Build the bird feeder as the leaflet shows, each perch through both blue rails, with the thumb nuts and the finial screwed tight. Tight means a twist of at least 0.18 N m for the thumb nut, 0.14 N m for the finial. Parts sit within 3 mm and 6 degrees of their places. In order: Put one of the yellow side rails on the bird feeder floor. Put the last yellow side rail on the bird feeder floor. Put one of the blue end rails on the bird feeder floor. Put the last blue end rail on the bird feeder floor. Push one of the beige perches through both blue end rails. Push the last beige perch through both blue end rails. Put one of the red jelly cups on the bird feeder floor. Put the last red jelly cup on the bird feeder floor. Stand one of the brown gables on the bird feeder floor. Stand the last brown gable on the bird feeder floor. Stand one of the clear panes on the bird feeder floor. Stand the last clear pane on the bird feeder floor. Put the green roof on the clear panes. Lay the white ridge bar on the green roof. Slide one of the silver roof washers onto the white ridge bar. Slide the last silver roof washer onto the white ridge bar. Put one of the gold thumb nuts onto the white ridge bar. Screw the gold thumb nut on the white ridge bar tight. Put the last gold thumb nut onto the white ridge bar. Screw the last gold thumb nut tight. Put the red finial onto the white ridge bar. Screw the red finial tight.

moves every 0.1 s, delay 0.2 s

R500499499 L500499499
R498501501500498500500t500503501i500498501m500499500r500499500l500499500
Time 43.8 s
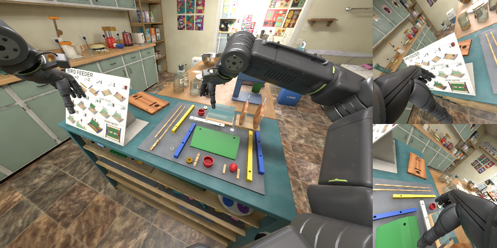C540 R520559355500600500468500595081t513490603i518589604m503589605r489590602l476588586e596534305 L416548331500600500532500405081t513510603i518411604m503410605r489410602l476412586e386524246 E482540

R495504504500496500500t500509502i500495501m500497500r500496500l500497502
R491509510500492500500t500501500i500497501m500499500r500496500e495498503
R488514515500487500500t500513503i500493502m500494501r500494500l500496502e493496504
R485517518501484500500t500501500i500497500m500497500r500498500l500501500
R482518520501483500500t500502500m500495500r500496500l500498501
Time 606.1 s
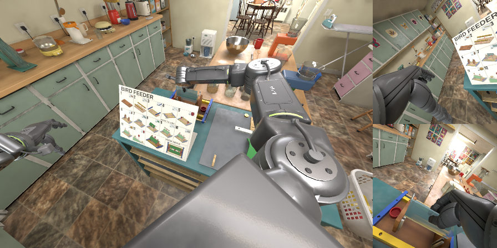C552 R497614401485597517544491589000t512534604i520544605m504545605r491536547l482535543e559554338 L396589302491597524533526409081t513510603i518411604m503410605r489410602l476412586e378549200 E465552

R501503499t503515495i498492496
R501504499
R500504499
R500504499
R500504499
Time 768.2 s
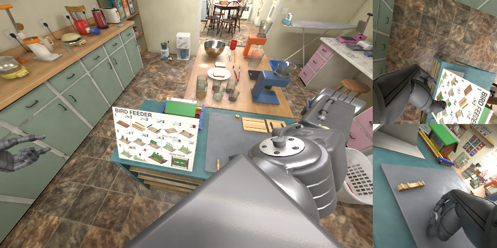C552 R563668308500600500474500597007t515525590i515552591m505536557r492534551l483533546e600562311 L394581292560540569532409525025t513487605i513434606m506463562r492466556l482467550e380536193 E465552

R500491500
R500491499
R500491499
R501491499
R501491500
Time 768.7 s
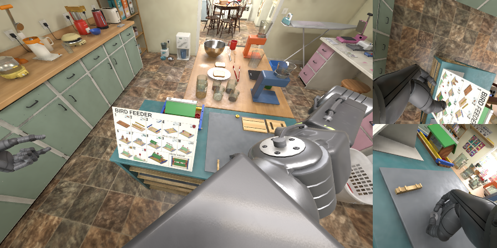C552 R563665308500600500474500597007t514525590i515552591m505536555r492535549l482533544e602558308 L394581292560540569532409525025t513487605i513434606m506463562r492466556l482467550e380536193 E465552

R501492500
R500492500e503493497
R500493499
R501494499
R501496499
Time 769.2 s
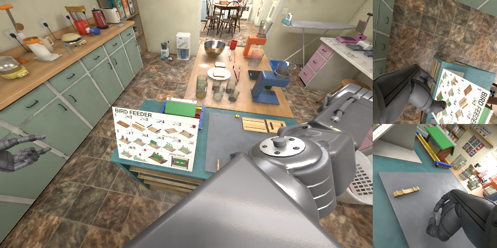C552 R563662308500600500474500597007t514525590i515552591m505536555r492535549l482533544e605555306 L394581293560540569532409525025t513487605i513434606m506463562r492466556l482467550e380536193 E465552

hold
hold
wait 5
R502491506500503500500
R505483513500505500500
R506477517500507500500e508474484
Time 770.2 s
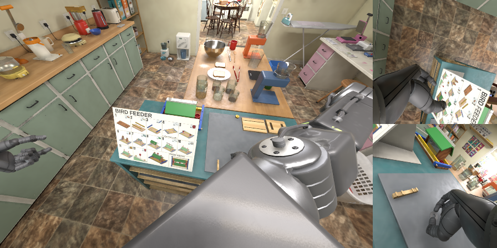C552 R563661308500600500474500597007t514525590i515552591m505536555r492535549l482533544e605554305 L394582292560540569532409525025t513487605i513434606m506463562r492466556l482467550e380536193 E465552

R507477518500507500500
R505478523501506500500
R503479529501505500500
R501480532501504500500
R500480533500504500500
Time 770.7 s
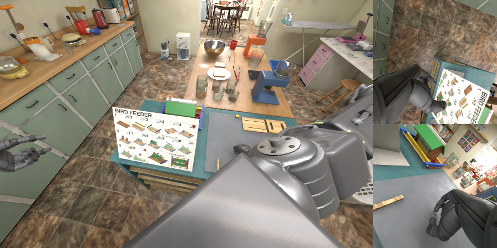C552 R566652316500600500483501599007t514525590i515552591m505536555r492535549l482533544e609544299 L394581293560540569532409525025t513487605i513434606m506463562r492466556l482467550e380536193 E465552

R500480534500504501500
R501480534500505501500
R502480534501505500500
R502480534501505500500
R501480533501504500500
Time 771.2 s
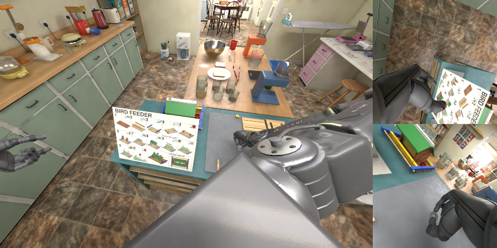C552 R566643331500600499490501599006t514525590i515552591m505536555r492535549l482533544e610538295 L394581293560540569532409525025t513487605i513434606m506463562r492466556l482467550e380536193 E465552

R498481532501504500500
R489483532
R479485533
R471486535500499500500
R468487536500498500500
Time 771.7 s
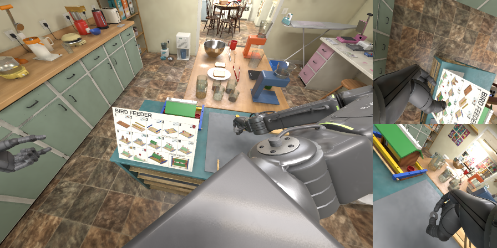C552 R565635346500600500496500600006t514525590i515552591m505536555r492535549l482533544e609535295 L394581292560540569532409525025t513487605i513434606m506463562r492466556l482467550e380536193 E465552

R468487536
R468487535501498500500
R468487535
R469487535
R470487535501499500500
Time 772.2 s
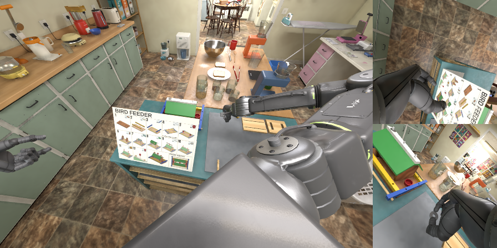C552 R551629362500600499494501600006t514525590i515551591m505536555r492535549l482533544e605543304 L394581292560540569532409525025t513487605i513434606m506463562r492466556l482467550e380536192 E465552

R469487535
R468487535501498500500
R467487534
R466491530i500497499m500501499r499501499l500501500
R465497524
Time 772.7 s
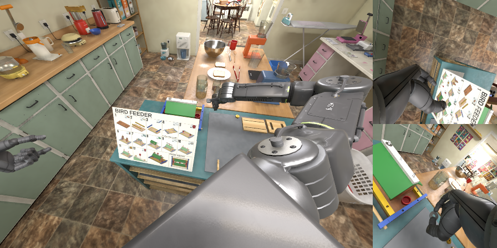C552 R537624378501600499493501600004t514527590i516550590m505536555r492535549l482533544e598554314 L394581292560540569532409525025t513487605i513434606m506463562r492466556l482467550e380536192 E465552

R466502520t500499502i499501502m500500508r500499507l500499506
R467503519t500502502i500498502
R466503520t500503502l500499505e467518519
R467503520t500505501i501496501
R475504514t500505500i501495500
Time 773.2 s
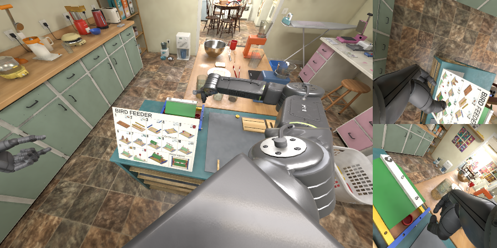C552 R522623390501600499492501600000t515529590i515548591m505536560r492534554l482533548e586565323 L394581292560540569532409525025t513487605i513434606m506463562r492466556l482467550e380536192 E465552

R486505507t500504500
R494505502t500501499i500498499
R497505500t500504497i500496497m500500498r500500498l500500498
R496506499t501505497i501495497m500500497l501500498
R496507499r500500497
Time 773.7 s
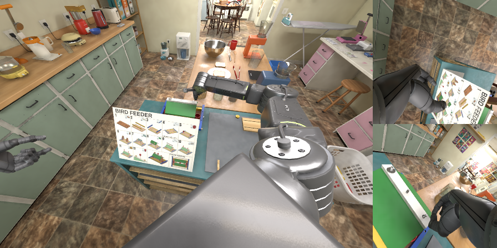C552 R513625396501600500492500600000t515534591i516544592m505537562r492534556l482533550e576570328 L394582292560540569532409525025t513487605i513434606m506463562r492466556l482467550e380536192 E465552

R497506499m500500497l501500498
R499504499m500500497r500500498l500500498
Rr500500498l500500498
Rm500500497r500500498l500500498
Rr500500498
